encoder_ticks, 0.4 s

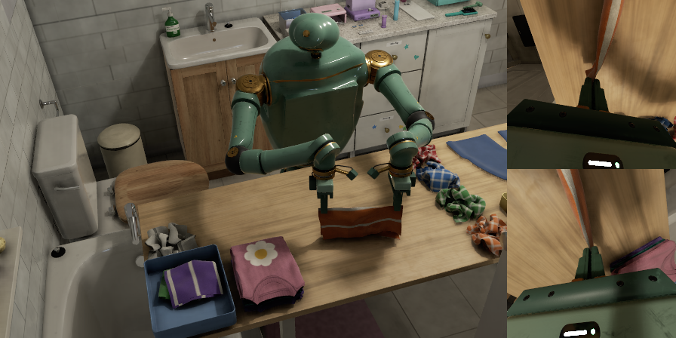R joints 85 27 -62 94 120 -139 40, 563 -141 129, 13 -4 -99, 94 -30 14, 3. L joints 86 8 -54 66 106 -135 -11, 630 71 134, 11 -3 -99, -95 30 -12, 3. Torso joints 239. Base. Camera 1690 -587 1243, -77 16 -62, 26 96 -7
3016,2350,1339,3120,3414,465,2498,3,3028,2134,1437,2800,3256,509,1921,3,239,0,0,2048

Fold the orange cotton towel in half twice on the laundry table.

3011,2368,1312,3201,3387,478,2560,5,3001,2175,1433,2893,3265,513,1950,5,239,0,0,2048
